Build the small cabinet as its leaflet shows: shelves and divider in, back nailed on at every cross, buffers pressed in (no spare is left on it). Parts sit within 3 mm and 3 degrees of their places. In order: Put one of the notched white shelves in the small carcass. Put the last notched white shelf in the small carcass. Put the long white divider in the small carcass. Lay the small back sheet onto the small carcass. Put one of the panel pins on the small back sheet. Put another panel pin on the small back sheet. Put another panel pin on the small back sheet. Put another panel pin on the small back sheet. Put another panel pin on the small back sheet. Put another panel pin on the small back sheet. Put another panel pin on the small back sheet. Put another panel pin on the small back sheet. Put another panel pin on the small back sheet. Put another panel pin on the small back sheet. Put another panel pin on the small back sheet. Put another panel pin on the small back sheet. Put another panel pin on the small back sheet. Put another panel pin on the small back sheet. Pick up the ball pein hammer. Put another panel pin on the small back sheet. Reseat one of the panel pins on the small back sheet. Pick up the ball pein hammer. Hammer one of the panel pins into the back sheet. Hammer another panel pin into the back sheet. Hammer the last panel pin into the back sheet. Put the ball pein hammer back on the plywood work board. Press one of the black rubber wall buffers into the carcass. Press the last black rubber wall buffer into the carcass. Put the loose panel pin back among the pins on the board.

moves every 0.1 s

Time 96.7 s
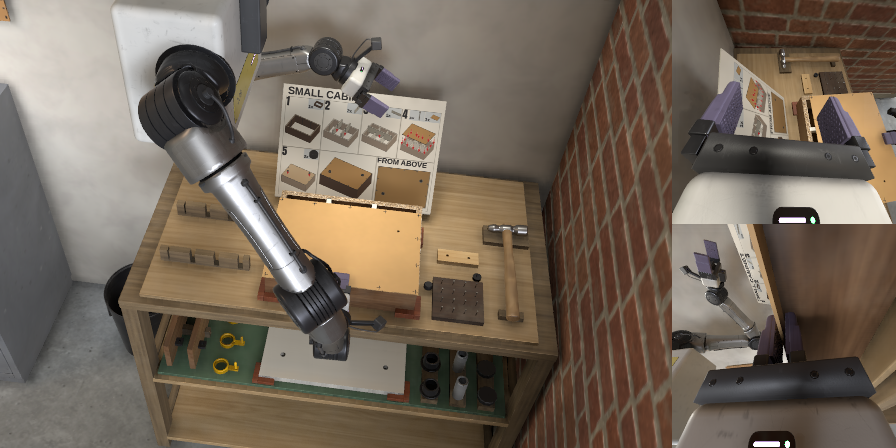C547 R518824514512501599500600499011e501748440 L545764602586544476470506405094e425759620

hold
hold
hold
R500500497
R499500493
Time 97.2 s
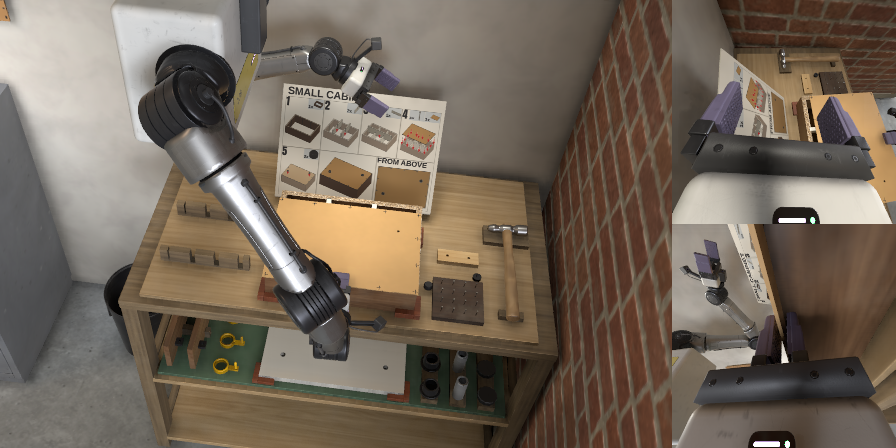C547 R518824514512501599500600499011e501748440 L545764602586544476470506405094e425759620

R499500487
R499499485
R499498484
R499497486
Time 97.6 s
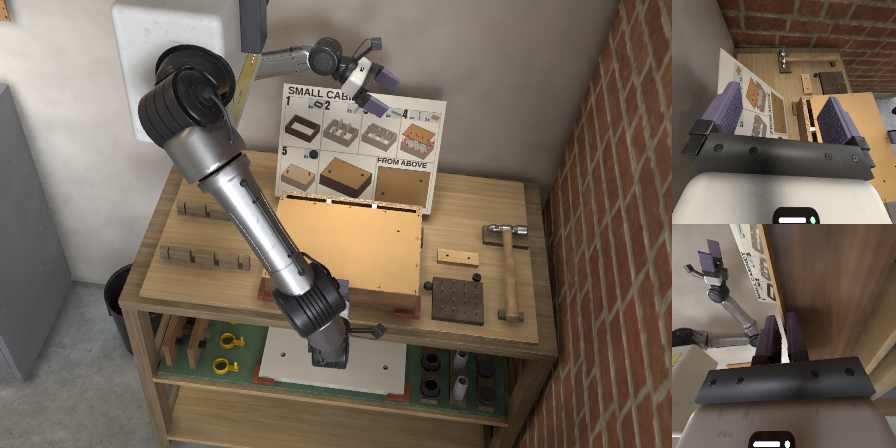C547 R518824509512501599500600499011e500747437 L544764602586544476470505405094e425759620

R499496491
R499494497
hold
hold
